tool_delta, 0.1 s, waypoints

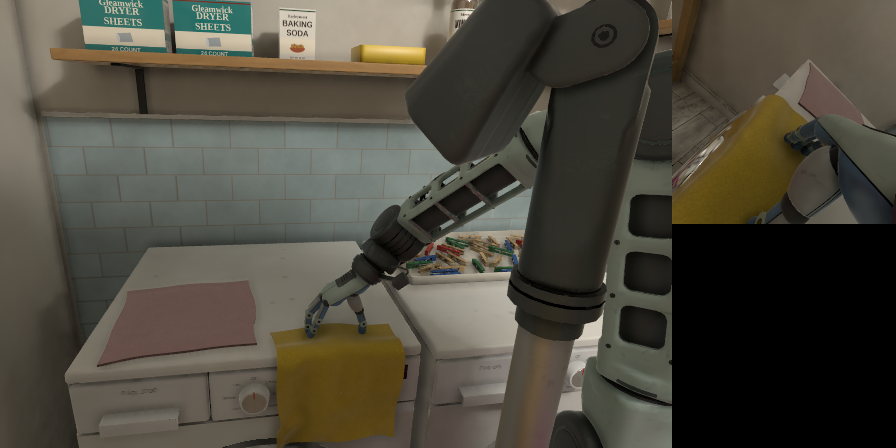R 16 432 679, -2 100 0, -98 -2 -18, 81, tips 13 -7 103, 18 89 104, 4 90 105, -11 90 102, -24 88 86. Camera 1294, 1 31 95, 100 -3 0

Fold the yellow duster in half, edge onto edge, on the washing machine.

R478499504501501500500t501501501i500500500m500497501r500500500l500500500
